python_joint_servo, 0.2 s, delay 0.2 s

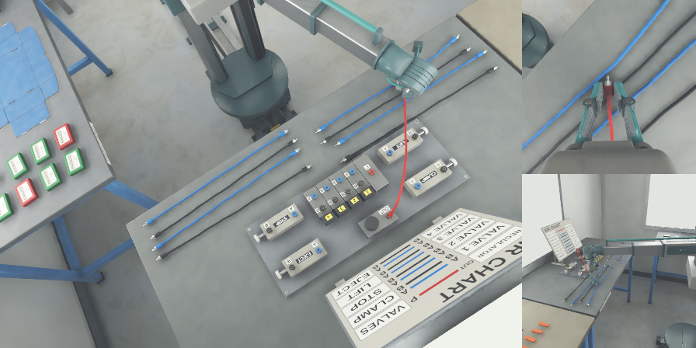R joints -16 87 180 180 23 -100 60, 762 299 23, -33 31 -89, 67 74 1, 21. Torso joints 630. Base. Camera 1158 -243 1066, -36 1 -93, 51 84 -19
arm.servo_j([-0.283, 1.516, 0.180, 0.180, 0.405, -1.749, 1.042])
arm.gripper.move(0.021)
torso.move(0.630)
base.move(0.000, 0.000, 0.000)

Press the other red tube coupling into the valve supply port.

arm.servo_j([-0.285, 1.510, 0.181, 0.181, 0.399, -1.755, 1.048])
arm.gripper.move(0.000)
